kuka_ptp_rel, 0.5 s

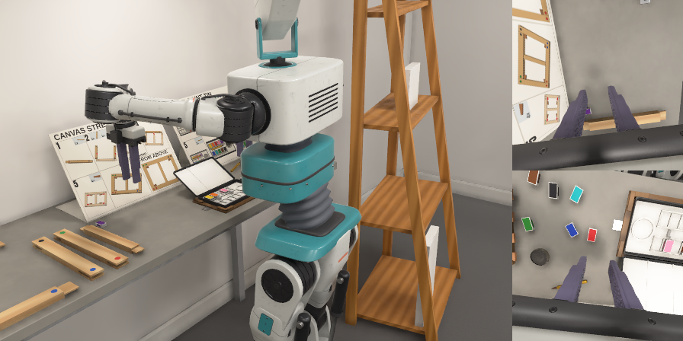R joints 65 65 -68 116 -100 94 -124, 398 -298 106, 0 0 -100, 11 99 0, 40. L joints 99 30 -104 86 -81 81 -41, 515 151 141, 0 -1 -100, -100 9 0, 38. Torso joints 400. Base. Camera -686 1243 745, 52 -78 -35, -84 -55 -4

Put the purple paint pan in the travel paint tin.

R: PTP_REL {A1 -0.07, A2 -0.07, A3 -0.06, A4 -0.07, A5 -0.10, A6 -0.07, A7 0.00}
L: PTP_REL {A1 -3.63, A2 2.87, A3 -2.23, A4 -14.25, A5 -0.06, A6 -2.44, A7 -16.27}
SET_torso({t1 0.8})
